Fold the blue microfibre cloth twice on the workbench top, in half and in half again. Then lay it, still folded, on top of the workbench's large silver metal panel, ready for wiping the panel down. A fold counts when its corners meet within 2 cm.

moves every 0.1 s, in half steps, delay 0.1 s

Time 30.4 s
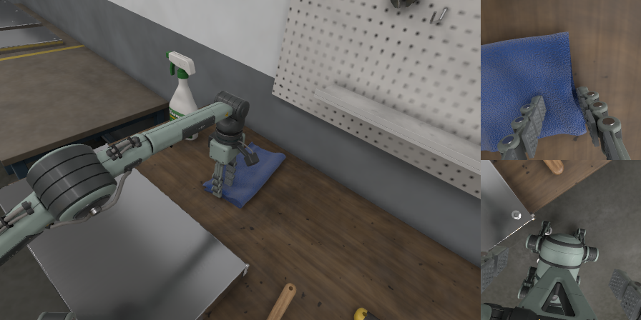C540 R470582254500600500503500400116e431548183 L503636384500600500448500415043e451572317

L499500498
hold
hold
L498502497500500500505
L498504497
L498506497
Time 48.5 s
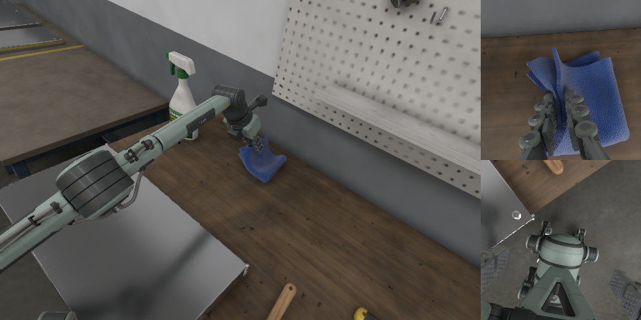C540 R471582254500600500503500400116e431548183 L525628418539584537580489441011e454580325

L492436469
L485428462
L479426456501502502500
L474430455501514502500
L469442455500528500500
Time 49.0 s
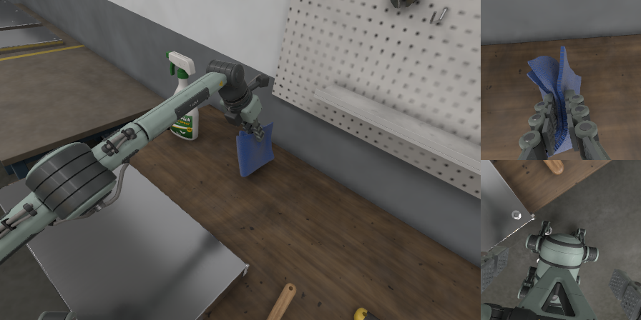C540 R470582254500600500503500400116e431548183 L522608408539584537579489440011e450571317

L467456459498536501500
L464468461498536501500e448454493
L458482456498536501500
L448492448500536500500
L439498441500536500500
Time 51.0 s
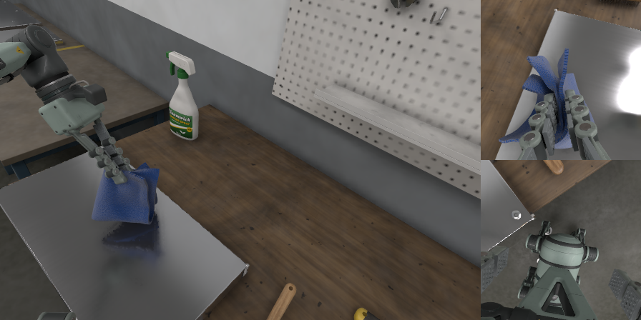C540 R470582254500600500503500400116e431548183 L450597348550584478475490404011e416545276

L447510458498536504500e483496496
L454518465498534504500e494498502
L464520473499530503500e508502502
L474516478499524503500e507502500
L485510488499514503500e501500502
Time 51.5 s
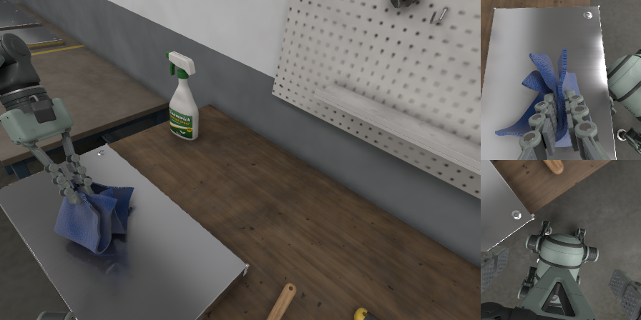C540 R470582254500600500503500400116e431548183 L436600337540584464446490416010e414544274

Le499500503
hold
hold
hold
hold
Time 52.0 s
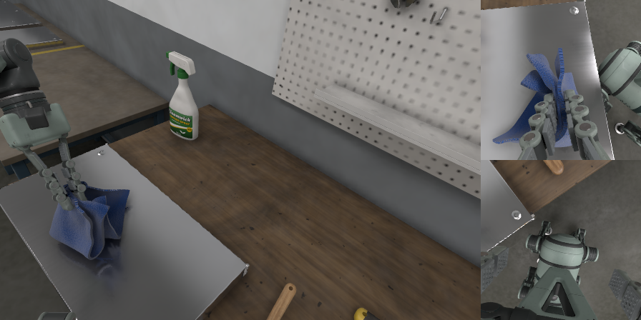C540 R471582254500600500503500400116e431548183 L435602335537584461441489420010e414544274

hold
hold
hold
hold
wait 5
L499502513499486498500
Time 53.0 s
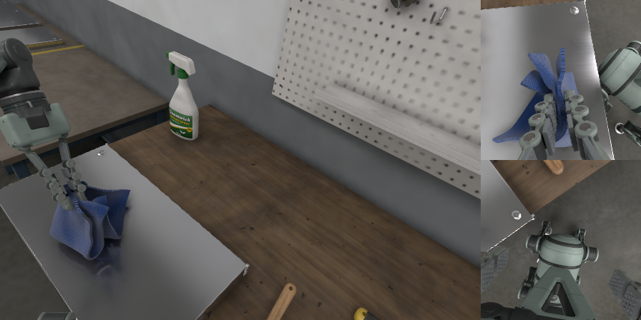C540 R471582254500600500503500400116e431548183 L435602335537585461441489420010e414544274

L499506524499472498500
L497510528500466500500
L495510529501464502500
L494510532500464500500
L494514532500464500500
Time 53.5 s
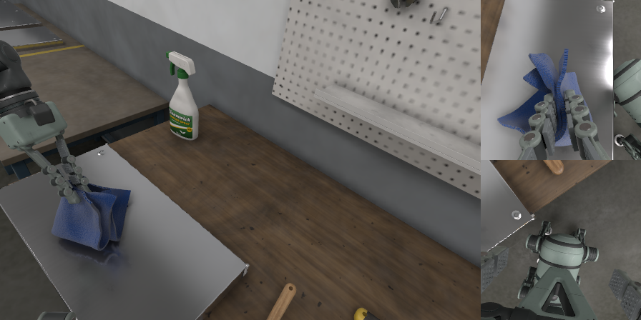C540 R471582254500600500503500400116e431548183 L434603341545584471462489408011e416545275

L493516530500464500500e534514502
L493516530501464502500e548520505
L491520531501464502500e542518507
L489522531500466500500e529512505
L488522526500470500500e519508504
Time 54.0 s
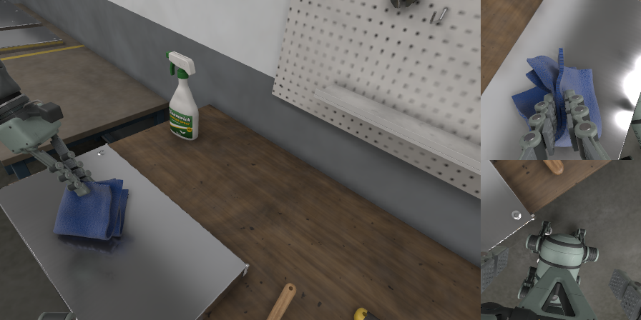C540 R471582254500600500503500400116e431548183 L432608350552584488495489401010e425548276

L491518520501476502500
L495510510500486500500
hold
hold
L500500500501500502500
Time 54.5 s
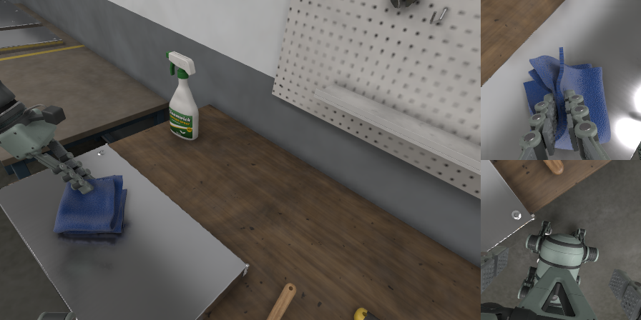C540 R470582254500600500503500400116e431548183 L430612354554584497513489401010e428550278

hold
hold
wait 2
L497504507500498500500
L494510513500496500500
L493516519500494500500
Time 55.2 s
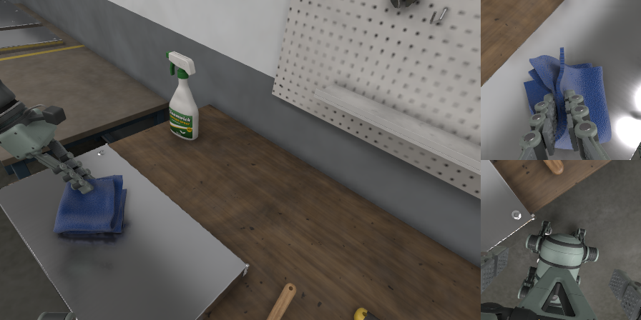C540 R471582253500600500503500400116e431548183 L430612355553585498513489401010e428550278

L491518520500494500500
L490518518500494500500
L489518516502492499500
L490516514502492499500
L492514510500494500500
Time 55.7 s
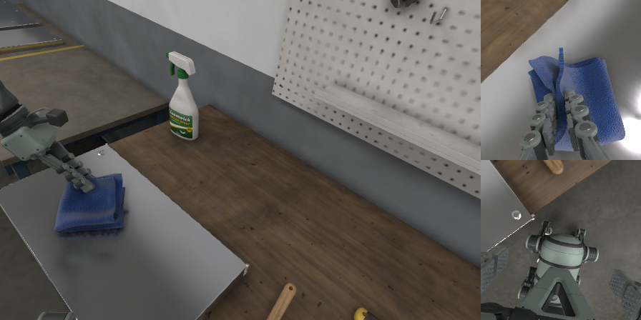C540 R470582254500600500503500400116e431548183 L427617360554584501519489402010e429549283

hold
hold
L500500500
hold
hold
hold
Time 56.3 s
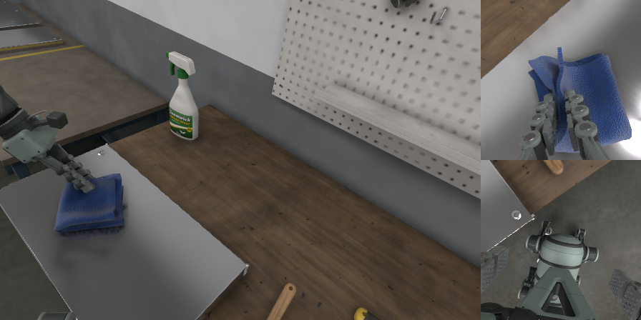C540 R470582254500600500503500400116e431548183 L426619361554584502521489403010e429549285

L500510500
L502520499
L501526497
L499526498
L499522498
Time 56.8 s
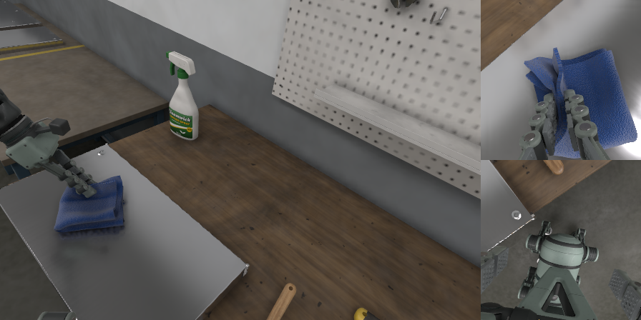C540 R471582254500600500503500400116e431548183 L426623361554584502521489403010e430550286

L500518500500500500519
L499512510
L496506519500498500540
L494504525
L495502522501500502540
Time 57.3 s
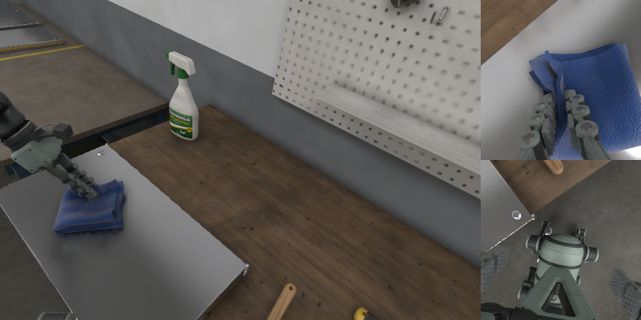C540 R470582253500600500503500400116e431548183 L426626363554584502521489403012e430550289

L497502518501500502540
L499500513500500500531
L499500506
L498500501
hold
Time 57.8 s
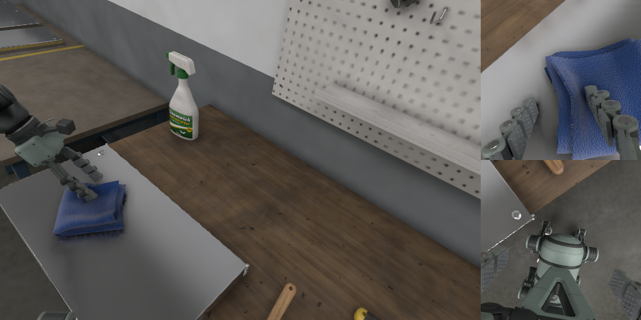C540 R470582254500600500503500400116e431548183 L425627367554584502521489403062e429549294

hold
L500484500
L500466500
L500454500
L500448500
L497438499
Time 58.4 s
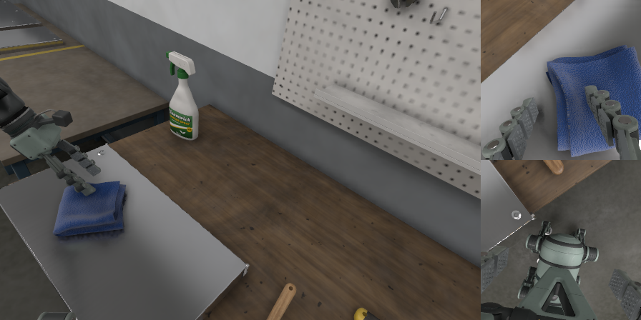C540 R470582254500600500503500400116e431548183 L425620367554584503522489403062e429549291

L494434499
L486438497
L482446497
L483456496
L486466497
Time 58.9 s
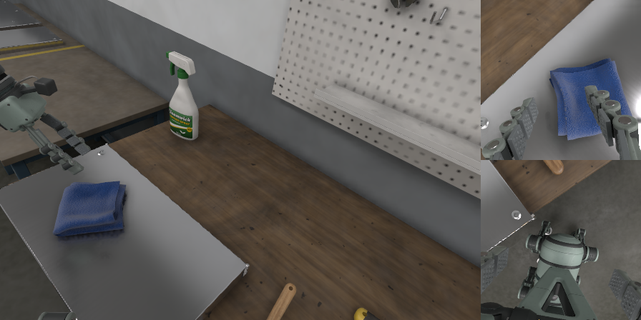C540 R470582254500600500503500400116e431548183 L422604367554584503522489403062e425547288

L491482496
hold
hold
hold
hold
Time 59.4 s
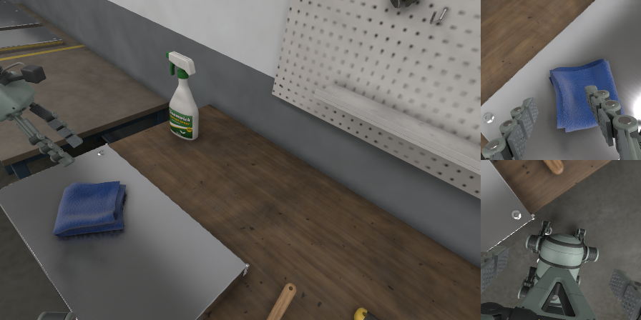C540 R471582254500600500503500400116e431548183 L420599366554584503522489403062e423546287

hold
hold
hold
hold
hold
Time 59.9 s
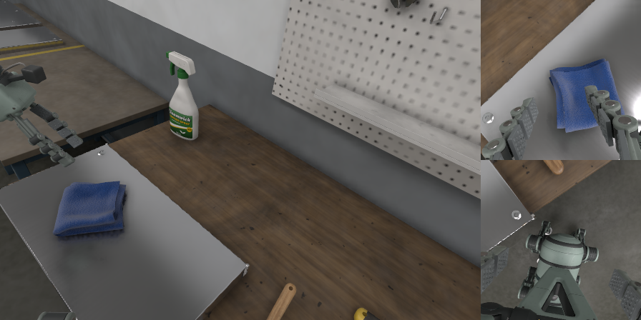C540 R470582254500600500503500400116e431548183 L420599366554584503522489403062e423546287

done
